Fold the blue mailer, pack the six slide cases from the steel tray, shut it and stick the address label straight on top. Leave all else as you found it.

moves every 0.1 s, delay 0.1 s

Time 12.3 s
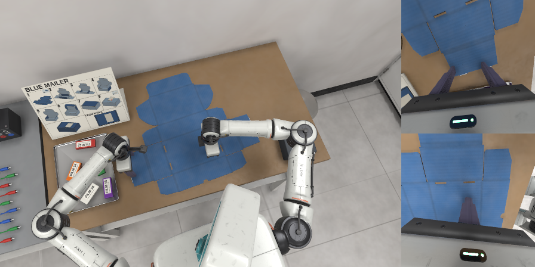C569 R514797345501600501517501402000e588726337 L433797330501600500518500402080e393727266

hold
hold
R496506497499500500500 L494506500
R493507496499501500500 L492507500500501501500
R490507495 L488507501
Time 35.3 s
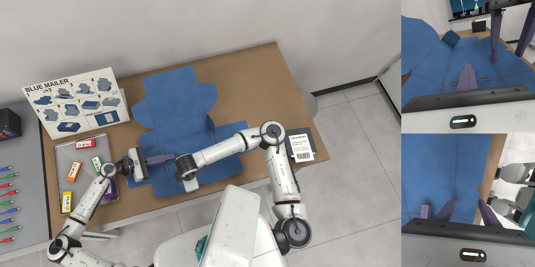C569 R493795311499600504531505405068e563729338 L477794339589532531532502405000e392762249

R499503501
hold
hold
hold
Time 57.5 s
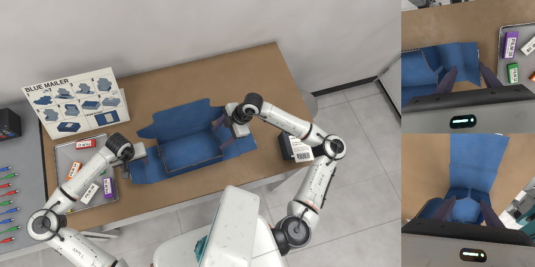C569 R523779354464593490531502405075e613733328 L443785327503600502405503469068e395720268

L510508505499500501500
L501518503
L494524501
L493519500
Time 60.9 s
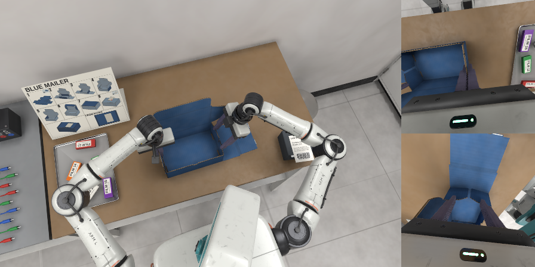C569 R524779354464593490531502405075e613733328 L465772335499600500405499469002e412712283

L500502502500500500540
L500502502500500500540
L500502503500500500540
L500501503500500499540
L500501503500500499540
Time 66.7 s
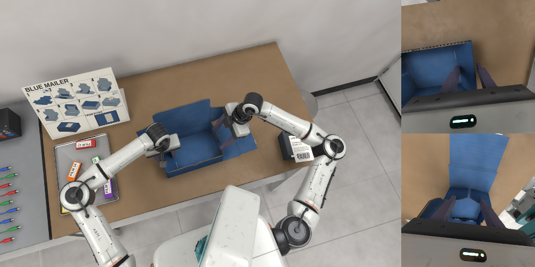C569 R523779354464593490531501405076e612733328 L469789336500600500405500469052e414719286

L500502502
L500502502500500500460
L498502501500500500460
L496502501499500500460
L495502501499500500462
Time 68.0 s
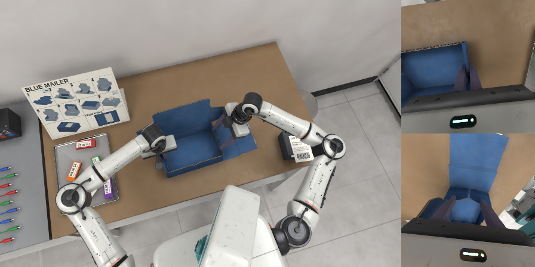C569 R523779354465593490531501405076e612733328 L466789335500600500405500469010e411719284

R491490498 L500518503500500500497
R494489500 L500518502
L501516502
hold
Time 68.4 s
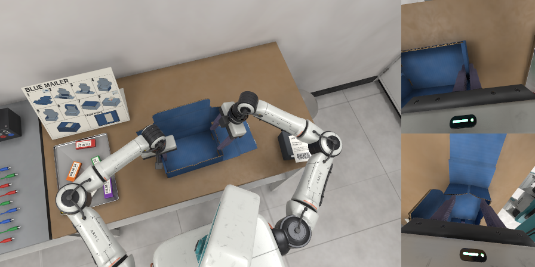C569 R521776353468594489531500405077e609731330 L466791335500600501405500469009e411720284

hold
R485493488497505511460
R470485474494510522460
R459487469495512526460
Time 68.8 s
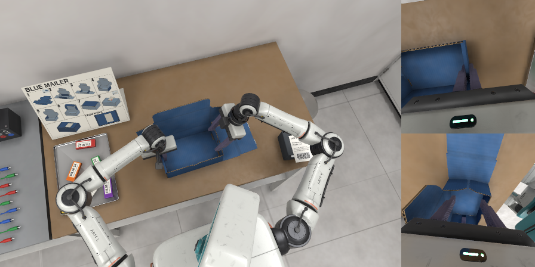C569 R516773349457590489526501404076e611732329 L466791335500600501405500469009e411720284

R451493471497513525460
R446497472497514524460
R445498472498514523463e498513499
R449499474499512521500e492515503
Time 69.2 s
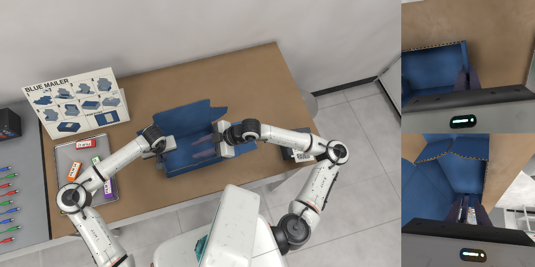C569 R495770336427569498506503400037e617739325 L466791335500600501405500469008e411720284

R453498476499511520500
R458502479498509517500
R464506482499506512500
R473511488499503507500
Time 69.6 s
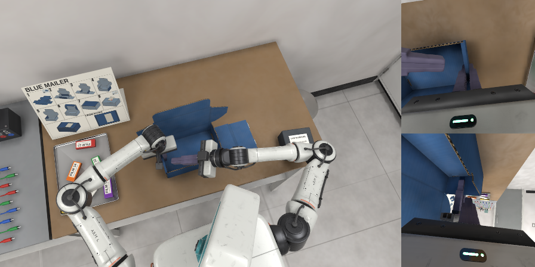C569 R476771326413548509491501400000e611748327 L466791335500600501405500469008e411720284

R482513494
R491515499500501501500
R497514501 L502513501
R499516501 L502514501
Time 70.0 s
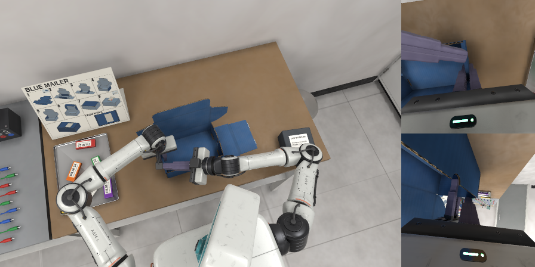C569 R470774323410543511488501401000e603758327 L466791335500600501405500469008e411720284

R499521501 L502515501
R499523501
L502513501
L502512501499500500500
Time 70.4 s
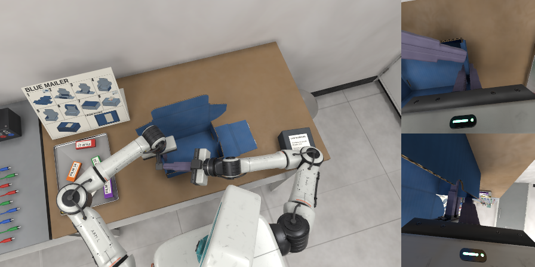C569 R470775323409540512488502401000e605760326 L466792335500600501405500469009e411721284

hold
hold
R504502503498499495540
R510487505498498493540e505470509
R522483509500494489540e514452509
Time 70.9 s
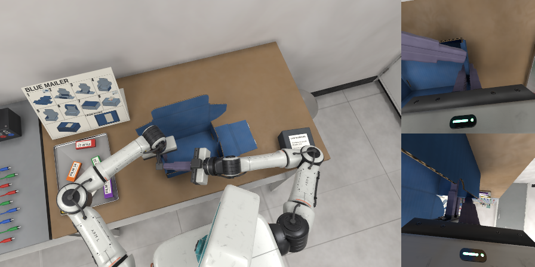C569 R471775323410543510489500401000e605759326 L466792335500600501405500469009e411721284

R531487512501489486540e518454503
R536492515501486484538e515469498
R543492517501482481500e511476498
R550492518502478478500e504479501
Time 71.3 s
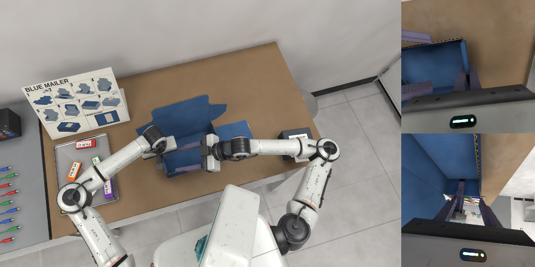C569 R485769329420561497506503400068e612743327 L466792335499600501405500469009e411721285

R551492518505474480500e497481504
R548495519508472483500 Le501502501
R542500520512469487500
R538504520515466490500
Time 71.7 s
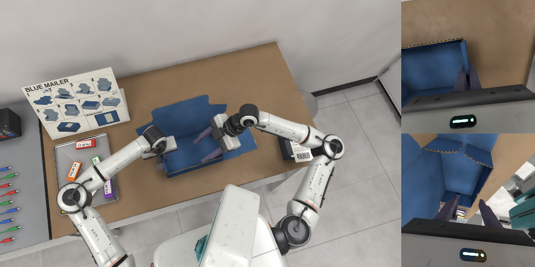C569 R506766337444580479543506410068e612735328 L466792335499600501405499469009e411720284

R537507521516464492500
R536506522517464493500e493490504
R536506523517465493500e495490503
R536506524517465492500e496492502
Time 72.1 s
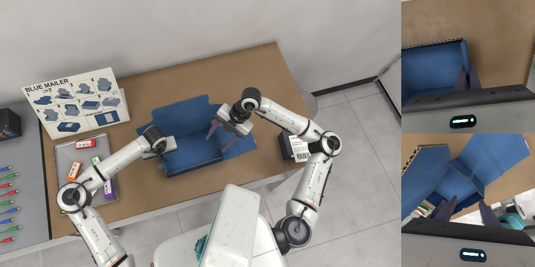C569 R521768345466591477583518447068e608731330 L466792335499600501405499469009e411719284

R535506524516465493500e498494501
R534506525516465493500e502495499
R535507525516466493500e507495496
R534511524515469494500
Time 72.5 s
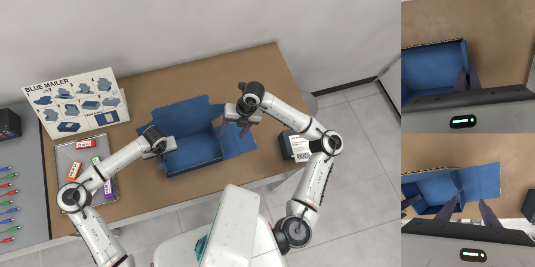C569 R537770355485598487599515501068e608729330 L466792335499600501405499469009e411719284

R531524520511478495500
R528536516506487497500
R523539511502494499500
R518535507
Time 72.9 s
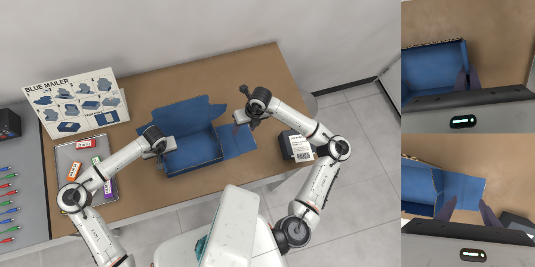C569 R550781363493600498595507531068e615731326 L466792335499600501405499469009e411720284

R510523504
R504511503
hold
hold
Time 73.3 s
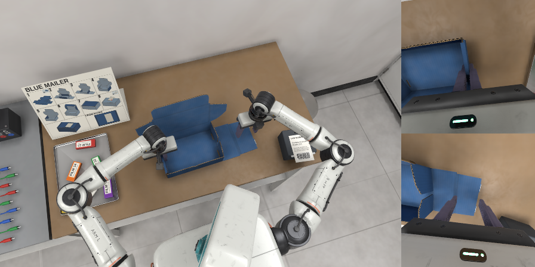C569 R554789364493600498595507531068e619735323 L466792335499600501405500469009e411720284

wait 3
R500501501
hold
hold
R500512500
R500522500
R500522500
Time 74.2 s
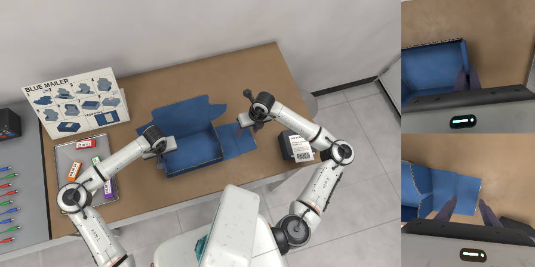C569 R554791364493600498595507531068e619735323 L466792335499600501405500469009e411720284

R498515501
R492508499
R488503498
R490501498500500500500
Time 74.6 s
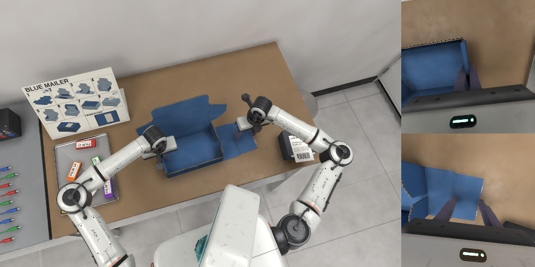C569 R553797363493600498595507531069e619738323 L466792335499600501405499469009e411720284

R491500498500500500500
R491498497502499495500
R490496497504499488500
R489495497505499482500e467492520
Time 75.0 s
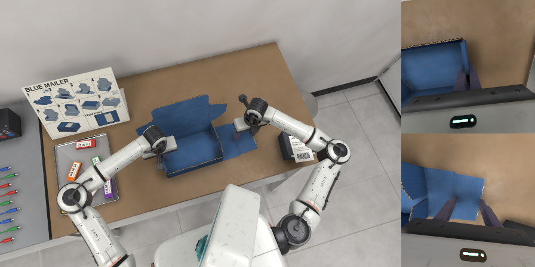C569 R552797363500600500595500530070e616737325 L466792335499600501405499469009e411720284

R488494497507499478500e457482523
R487495497507499477500e453475521 Le502504502
R486495497506499480500e453476517
R484494496503499490500e467478509
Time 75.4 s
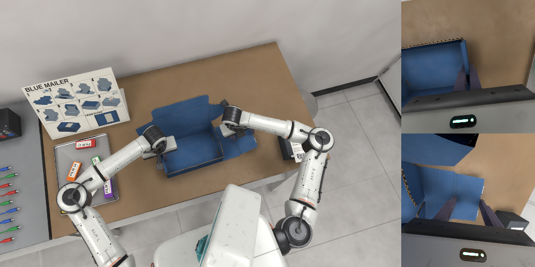C569 R552793363535593512589463528070e600730334 L466792335499600501405499469009e411719284

R483494496499499500497e487479502
R490499498495499513507e516487494 L502511501
R499506501492499523500e545498485
R506511503490499529500
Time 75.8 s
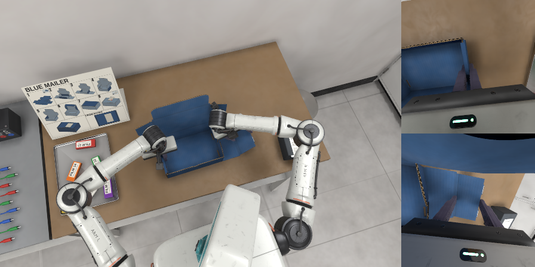C569 R549789362541590513586457527070e594721335 L466792336499600501405500469009e411719284

R508513504490500529500
R506514504491500527500
R504514503493500523500
R499509501496500514500
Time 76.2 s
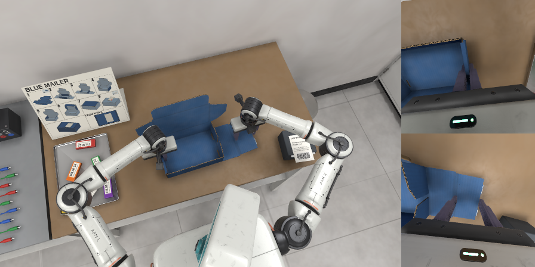C569 R552794363501600500595499531068e616727325 L466792336499600501405500469009e411719284

R495503500
R494499500
R495495500501500498500
R492488499501500497500
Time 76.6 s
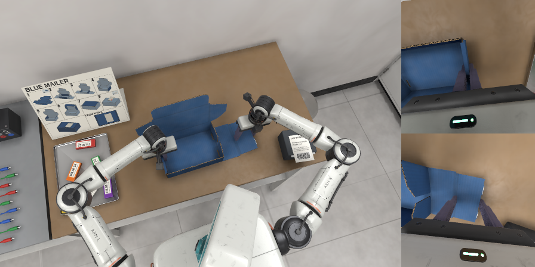C569 R552796363489599496594512531069e621729322 L466792336499600501405499469009e411719284

R488482497501500497500
R483481496501500497500
R480482495501499497500
R477486493500499498500
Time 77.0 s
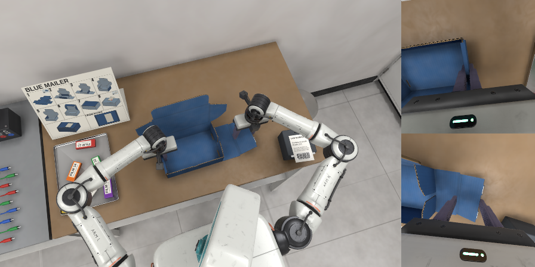C569 R550789362495600499595505530069e617726325 L466792336499600501405499469009e411719284

R477490493500499499500
R483498495500500498500e487494507
R489507498e491498505
R498518501500500499500e499503501
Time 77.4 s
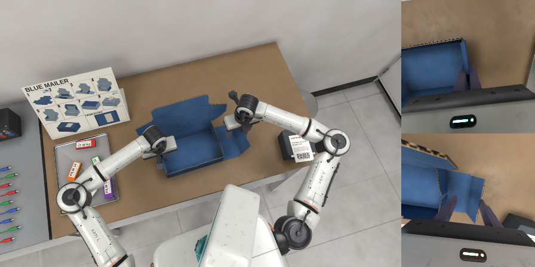C569 R542784360499600500595500531068e610723329 L466792336499600501405499469009e411719284

R506525503
R506519503
R503510502
hold
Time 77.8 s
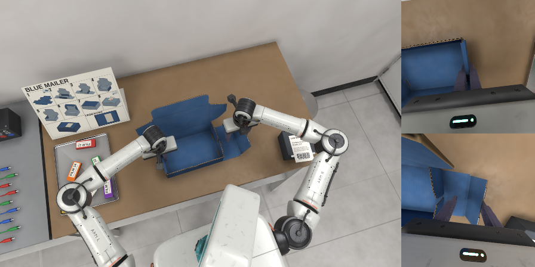C569 R543791360501600501595499531068e611724329 L466792336499600501405499469009e411719284

hold
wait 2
R499501501500500500460
R500501501500500500460
R500501501500500500460
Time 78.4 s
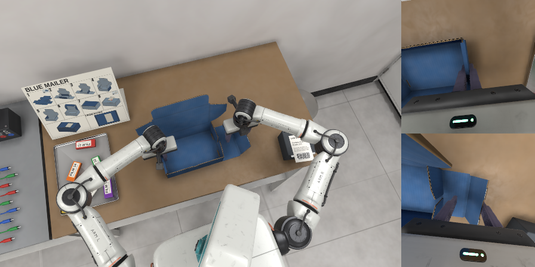C569 R543792360500600500595500531068e611725329 L466792336499600501405499469009e411719284

hold
R499502501499500500460
R499502501499500500464
R499502502500500500500
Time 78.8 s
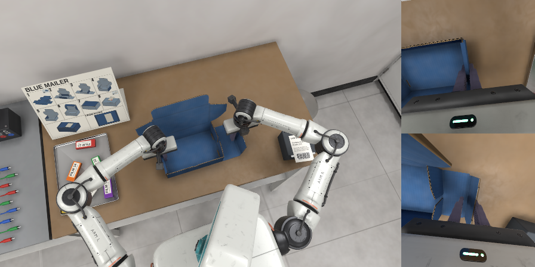C569 R543792360500600500595500531028e611725329 L466792336499600501405499469009e411719284

R500501502
hold
hold
R499495501
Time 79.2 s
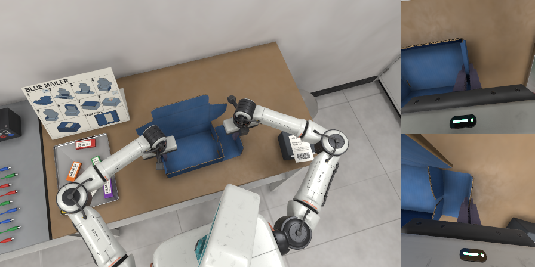C569 R543792360500600500595500531002e611725329 L466792336499600501405500469009e411719284

R495483500
R491475498
R487473497
R484476496
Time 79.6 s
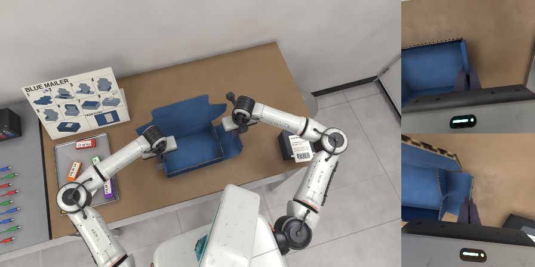C569 R540784359500600500595499531002e609723329 L466792336499600501405499469009e411719284

R481479495
R478481494
R475485493
R474489493
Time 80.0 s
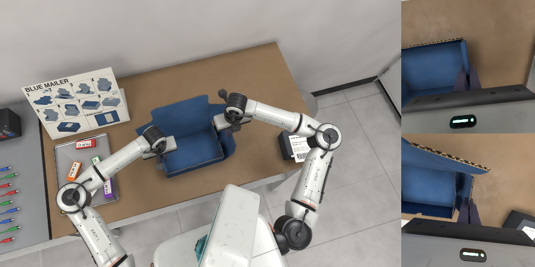C569 R532775356501600500595499531002e603718332 L466792336500600501405500469009e411719284

R474493493
R480496495
R490499498
hold
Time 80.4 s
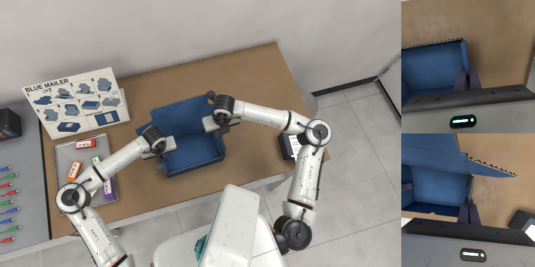C569 R523772353501600500595499531002e594716334 L466792336500600501405500469009e411719284

hold
R500501501500500501540
R500501501500500501540
R500501501500500500540
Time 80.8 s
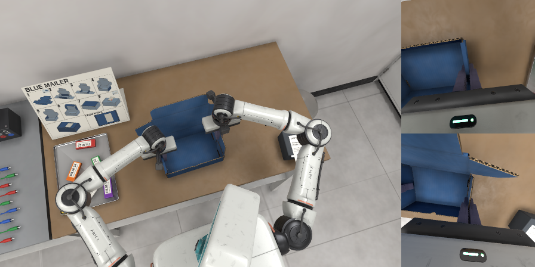C569 R523772353500600500595500531002e594716334 L466792336500600501405500469009e411719284

R499500501500500500540
R499500501500500500540
R500501502500500501531
hold
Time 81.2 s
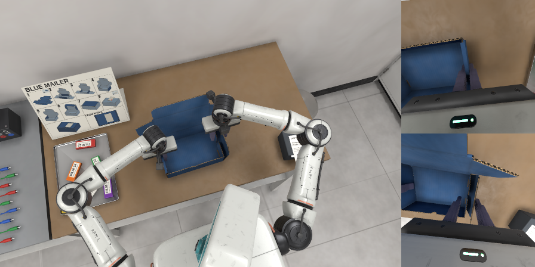C569 R523772353500600500595500531042e594716334 L466792336499600501405500469009e411719284

hold
hold
hold
R498500500
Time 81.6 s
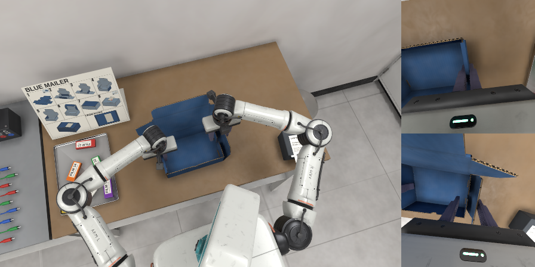C569 R523772353500600501595500531052e595716334 L466792336499600501405499469009e411719284

R487495497e487492502
R475490493
R472494493
R475504493
